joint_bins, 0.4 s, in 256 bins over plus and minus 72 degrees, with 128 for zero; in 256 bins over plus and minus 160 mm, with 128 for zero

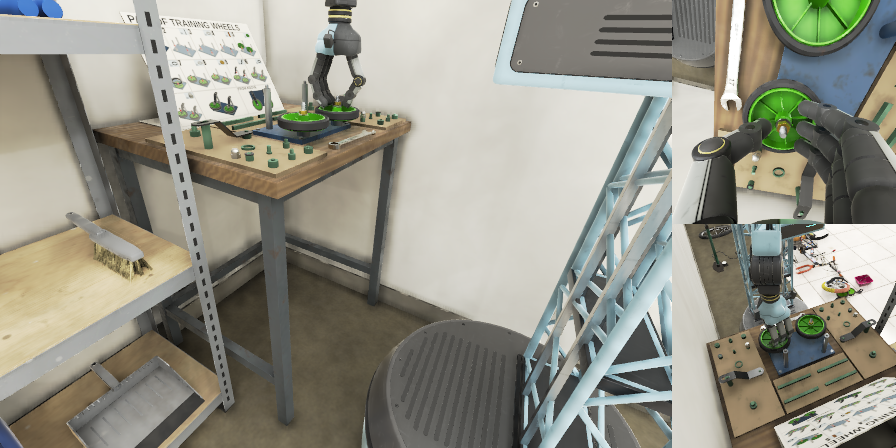R joints 22 36 -4 115 5 28 -38, 594 -250 884, 0 0 -100, 99 16 0, 33, tips 0 -29 176, 30 27 178, 0 27 178, -30 27 178. Torso joints 531. Base. Camera 146 586 1012, 40 -78 -49, -88 -48 3

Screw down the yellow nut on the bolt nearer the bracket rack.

144 129 148 128 102 129 70 55 128 128 128 128 128 128 128 128 128 128 128 128 128 128 128 128
